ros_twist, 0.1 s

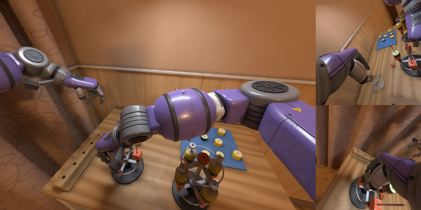R 329 151 154, 0 0 -100, 38 93 0, 29, tips 15 24 124, 24 67 125, 6 69 125, -10 43 56. L 524 261 261, 13 -10 -99, -36 92 -14, 10, tips 15 -29 124, 15 -65 125, 7 -43 74, -10 -40 66. Base. Camera 115 0 533, 82 0 -57, 0 -100 0

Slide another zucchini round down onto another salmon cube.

right_twist: {linear: {x: 0.000, y: 0.000, z: 0.000}, angular: {x: 0.00, y: 0.00, z: 0.00}}
right_gripper: {position: 0.014}
right_thumb: {thumb_x: -0.001, thumb_y: -0.016, thumb_z: 0.005}
right_index: {index_x: -0.001, index_y: 0.013, index_z: 0.005}
right_middle: {middle_x: 0.006, middle_y: 0.015, middle_z: -0.003}
right_ring: {ring_x: 0.000, ring_y: 0.000, ring_z: 0.000}
left_twist: {linear: {x: 0.000, y: 0.000, z: 0.000}, angular: {x: 0.00, y: 0.00, z: 0.00}}
left_gripper: {position: 0.010}
left_thumb: {thumb_x: 0.000, thumb_y: 0.000, thumb_z: 0.000}
left_index: {index_x: 0.000, index_y: 0.000, index_z: 0.000}
left_middle: {middle_x: 0.000, middle_y: 0.000, middle_z: 0.000}
left_ring: {ring_x: 0.000, ring_y: 0.000, ring_z: 0.000}
cmd_vel: {linear: {x: 0.000, y: 0.000}, angular: {z: 0.00}}
